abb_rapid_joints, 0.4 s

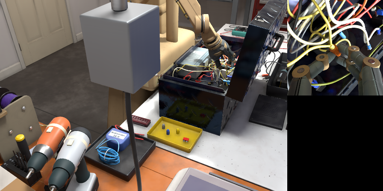R joints -80 44 94 45 44 -126, 18 424 145, -45 36 -82, -73 38 57, 1, tips 0 -7 122, 10 10 124, -10 7 123. Torso joints 445. Camera 991 669 647, -70 -46 -54, -52 85 -5
MoveAbsJ [-79.8,44.3,93.5,44.8,44.0,-126.4], vmax, fine, tool0;
g_MoveTo 0.9;
Set_thumb [0.0,-6.9,122.1];
Set_index [9.7,9.8,123.6];
Set_middle [-9.7,6.9,122.9];
Set_torso [444.8];

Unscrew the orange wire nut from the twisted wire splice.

MoveAbsJ [-71.8,53.5,88.0,52.0,62.9,-144.0], vmax, fine, tool0;
g_MoveTo 0.0;
Set_thumb [0.0,-3.6,120.7];
Set_index [9.7,3.8,121.6];
Set_middle [-9.7,6.6,123.1];
